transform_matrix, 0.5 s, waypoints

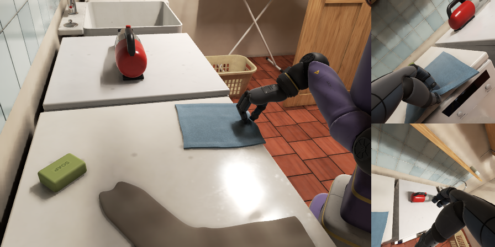R 485 36 479, 0 0 -100, 100 0 0, 83, tips 17 -11 104, 26 92 107, 7 92 107. L 394 129 16, 17 12 -98, -75 -63 -21, 2, tips 17 -31 107, 26 -48 107, 7 -48 107. Camera 192 811 452, 42 -72 -56, -85 -52 4
right matrix: 0.000 1.000 -0.002 0.485 1.000 0.000 -0.001 0.036 -0.001 -0.002 -1.000 0.479; gripper: 0.083; thumb: 0.017 -0.011 0.104; index: 0.026 0.092 0.107; middle: 0.007 0.092 0.107
left matrix: 0.639 -0.750 0.172 0.394 -0.769 -0.628 0.120 0.129 0.018 -0.209 -0.978 0.016; gripper: 0.002; thumb: 0.017 -0.031 0.107; index: 0.026 -0.048 0.107; middle: 0.007 -0.048 0.107

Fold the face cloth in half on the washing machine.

left matrix: 0.611 -0.789 0.061 0.398 -0.792 -0.610 0.034 0.134 0.010 -0.069 -0.998 0.022; gripper: 0.000; thumb: 0.018 -0.045 0.102; index: 0.026 -0.039 0.104; middle: 0.007 -0.042 0.105
